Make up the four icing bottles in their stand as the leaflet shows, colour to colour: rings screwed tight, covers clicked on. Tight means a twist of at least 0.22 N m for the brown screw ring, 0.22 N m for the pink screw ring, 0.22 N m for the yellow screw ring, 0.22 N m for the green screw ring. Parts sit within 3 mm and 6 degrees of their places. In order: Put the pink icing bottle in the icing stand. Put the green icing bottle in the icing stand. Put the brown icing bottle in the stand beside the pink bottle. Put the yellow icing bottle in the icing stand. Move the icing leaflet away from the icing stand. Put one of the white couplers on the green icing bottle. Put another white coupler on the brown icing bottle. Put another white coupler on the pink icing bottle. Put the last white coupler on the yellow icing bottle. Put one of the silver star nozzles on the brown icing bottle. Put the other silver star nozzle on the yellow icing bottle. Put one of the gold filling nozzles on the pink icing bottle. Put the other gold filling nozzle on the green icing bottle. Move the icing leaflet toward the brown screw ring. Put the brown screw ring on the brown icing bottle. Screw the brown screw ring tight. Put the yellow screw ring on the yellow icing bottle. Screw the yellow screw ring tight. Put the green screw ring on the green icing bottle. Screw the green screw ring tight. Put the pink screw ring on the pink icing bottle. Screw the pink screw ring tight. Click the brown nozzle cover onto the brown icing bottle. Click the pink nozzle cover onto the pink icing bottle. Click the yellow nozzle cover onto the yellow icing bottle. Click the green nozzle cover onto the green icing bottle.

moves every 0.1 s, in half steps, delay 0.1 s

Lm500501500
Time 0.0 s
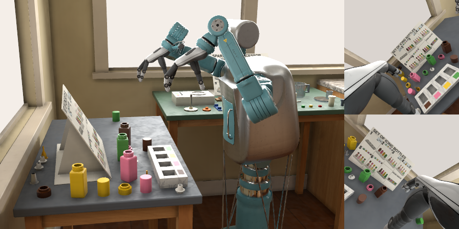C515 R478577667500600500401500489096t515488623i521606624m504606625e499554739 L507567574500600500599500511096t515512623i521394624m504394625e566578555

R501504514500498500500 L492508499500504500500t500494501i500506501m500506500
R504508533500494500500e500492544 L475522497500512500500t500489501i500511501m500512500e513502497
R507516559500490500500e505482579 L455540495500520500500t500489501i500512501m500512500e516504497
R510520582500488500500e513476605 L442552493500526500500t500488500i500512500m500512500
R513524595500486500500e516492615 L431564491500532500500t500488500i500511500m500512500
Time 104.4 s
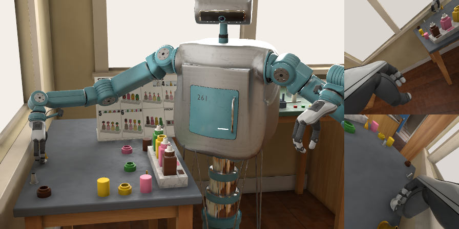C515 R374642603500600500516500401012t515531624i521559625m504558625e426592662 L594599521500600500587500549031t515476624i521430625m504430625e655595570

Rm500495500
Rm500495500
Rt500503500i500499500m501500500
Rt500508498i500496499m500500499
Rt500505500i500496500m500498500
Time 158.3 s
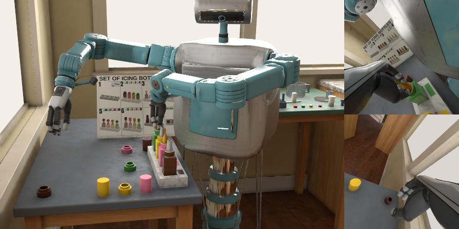C515 R407600558499600500473500404035t516522624i521572626m504572626e418544654 L483614619500600500533500406009t516466624i521438625m505446623e541566547

Lt501489497m500499501
hold
hold
hold
Lt501495499i500505499
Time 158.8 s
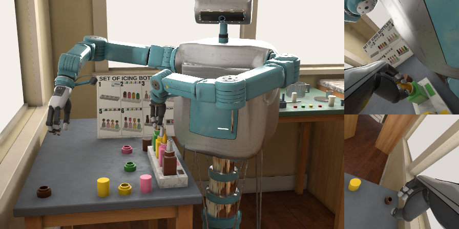C515 R407600558499600500473500404035t516522624i521572626m504572626e418544654 L483614619500600500533500406010t515466624i521438625m505445624e541566547

L499502498500502500500t501500500i500499500
Lt500501500m500499500
L500500500500502500500t500502500i500498500m500498500
Lt500502500i500498500m500497500
L500494500498502501500t500503500i500497500m500496500
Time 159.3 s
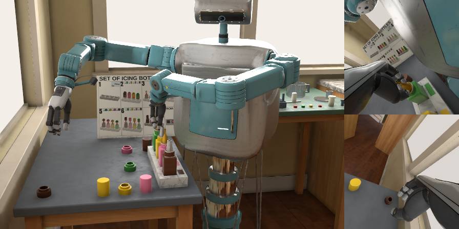C515 R407600558499600500473500404035t516522624i521572626m504572626e418544654 L483615619500600500532500405014t515469624i522435626m505444624e541566547

L500478500t500508500i500492500m500487501
L500460500500500500500t500508500m500487501
L503442500500496500500i499496500m500490501e501462494
L504428499500490500500e502446493
L510418497500480500500e513422484
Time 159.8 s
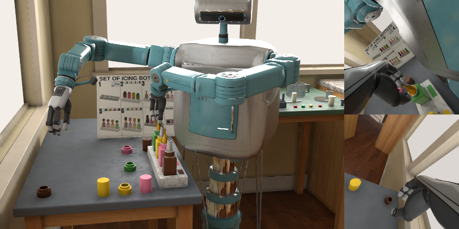C515 R407600558499600500473500404035t516522624i521572626m504572626e418544654 L484604619500600500533500406033t515477624i521428626m505430625e541558546

L517416499500470500500e525394483
L523418497500468500500e533390486
L525420495502468499500e537394495
L523428497502470499500e543402499
L520436496500474500500e542410507
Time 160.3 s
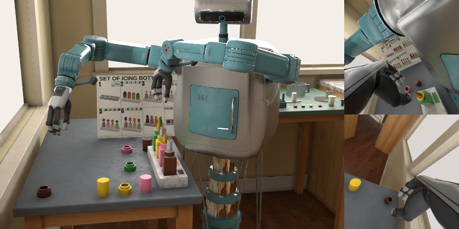C515 R407600558499600500473500404035t516522624i521572626m504572626e418544654 L489582618500600500557500418034t515478624i521428626m505429625e550530544

L517450496500480500500e533438506
L513464497500486500500e524462504
L506480498500492500500
hold
hold
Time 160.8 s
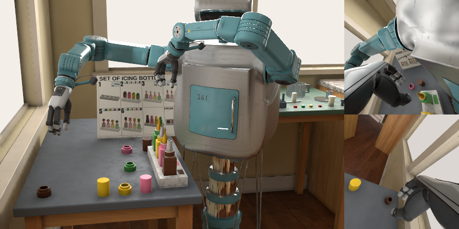C515 R407599558499600500473500404035t516522624i521572626m504572626e418544654 L492572617499600500569500427034t515478624i521428626m505429625e555520545

hold
R503494500 L500496500e495510497
R503482500e506466498 L500484503e490520490
R501468502e512436496 L500470503e487520490
R500454500e513424494 L501458502e488512494
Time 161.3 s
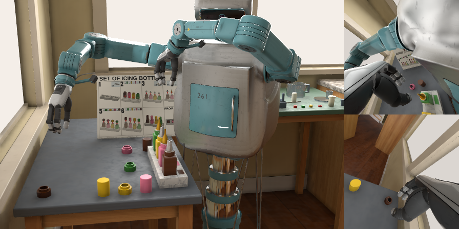C515 R407594559499600500473500404035t516522624i521572626m504572626e419537654 L492567618499600500568500427034t515478624i521428626m505429625e554523544

R500444500e513424494 L501448502e490502498
R500444500e513426494 L500448500e493492503
R500452500e512436496 L500452500e495486504
R500458500e509444495 L500458500e495484504
R500460500e509446495 L500458500e498482504
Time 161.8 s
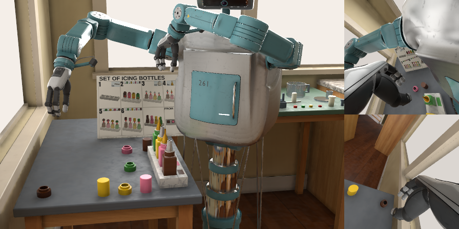C515 R407582559499600500473500404035t516522624i521572626m504572626e423519652 L492555618499600500568500427034t515478624i521428626m505429625e552521544

R500460500e509448495 L500460500e498482504
R500462500e507454497 L500462500e497484505
R499464498e506456495 L499464498e497486505
R499468498e506456495 L499466498e495488504
R499476498e505458493 L499474498e495494504
